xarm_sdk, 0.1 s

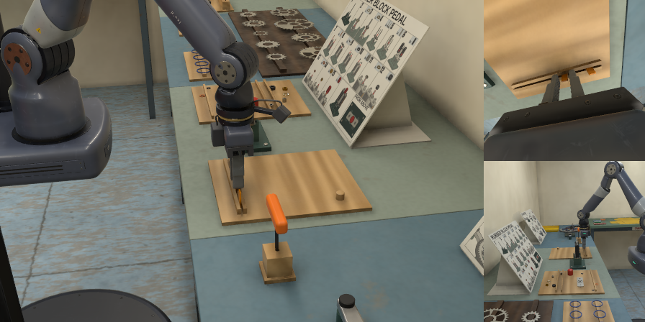R 425 -229 892, 0 0 -100, 0 -100 0, 22. Base. Camera 295 -1205 1456, 13 87 -47, 99 -15 -2
arm.set_servo_cartesian([425.3, -229.2, 892.4, -179.8, 0.0, 0.1])
arm.set_gripper_position(166)
base.move(0.0, 0.0, 0.0)

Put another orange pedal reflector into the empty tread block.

arm.set_servo_cartesian([425.1, -228.7, 891.9, -179.9, 0.0, 0.2])
arm.set_gripper_position(143)
base.move(0.1, 0.0, 0.0)
